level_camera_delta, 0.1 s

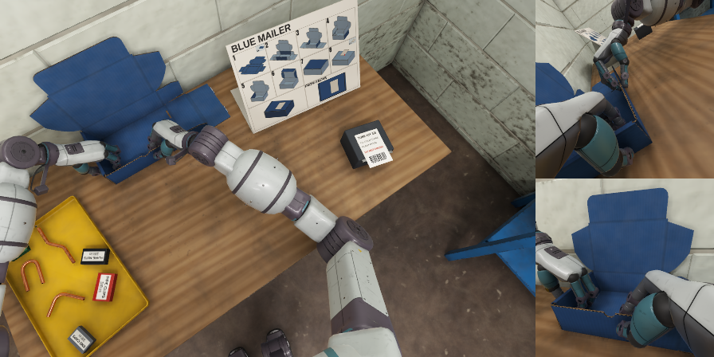R -350 917 412, -56 81 -17, -48 -15 87, 0, tips 23 49 152, 31 65 155, 6 67 154. L -509 940 366, 1 100 1, -83 1 -56, 21, tips 22 -42 151, 30 -83 154, 6 -84 153. Base. Camera 978, 0 94 33, 100 0 0

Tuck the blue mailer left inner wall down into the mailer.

R499504500500500500500t500526489i497477489m501491495 L499504500499500501485t501488496i500512497m500503499 B500500500
